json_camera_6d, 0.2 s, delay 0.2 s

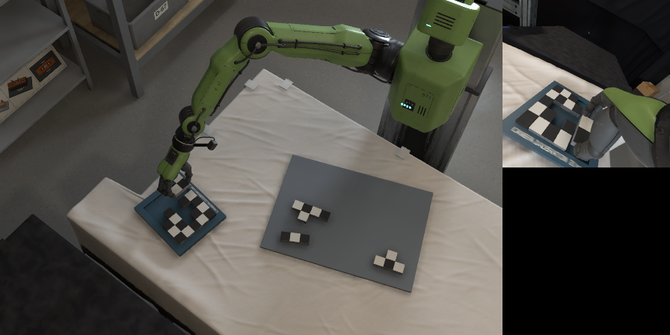R -211 55 1931, 9 58 81, -72 60 -35, 51, tips 15 13 124, 24 78 125, 7 78 125, -10 43 55. Base. Camera 1753, -1 -52 -86
{"arm": {"position": [-0.211, 0.055, 1.931], "rotation": [0.687, 0.555, -0.468, -0.721, 0.600, -0.347], "gripper": 0.051, "thumb": [0.015, 0.013, 0.124], "index": [0.024, 0.078, 0.125], "middle": [0.007, 0.078, 0.125], "ring": [-0.010, 0.043, 0.055]}, "base": [0.000, 0.000, 0.000]}

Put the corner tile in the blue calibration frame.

{"arm": {"position": [-0.213, 0.054, 1.933], "rotation": [0.676, 0.565, -0.473, -0.732, 0.589, -0.343], "gripper": 0.036, "thumb": [0.016, 0.028, 0.122], "index": [0.023, 0.070, 0.125], "middle": [0.006, 0.071, 0.123], "ring": [-0.010, 0.043, 0.055]}, "base": [0.000, 0.000, 0.000]}
